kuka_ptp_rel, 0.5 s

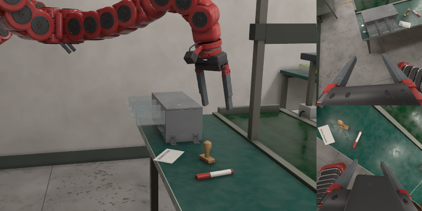R joints 13 29 36 6 14 -36 -66, 384 -687 1045, 19 -10 -98, -24 -97 5, 71. L joints 64 22 -32 15 14 -40 127, 685 208 1125, 35 -52 -77, -83 -56 0, 80. Torso joints 736. Camera -452 -1054 1265, 81 54 -24, 56 -83 0

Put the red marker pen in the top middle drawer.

R: PTP_REL {A1 5.19, A2 -8.07, A3 0.04, A4 5.51, A5 28.70, A6 -1.71, A7 16.48}
R: GRIP(61.0)
L: PTP_REL {A1 1.32, A2 0.09, A3 0.87, A4 0.18, A5 0.50, A6 -0.03, A7 0.75}
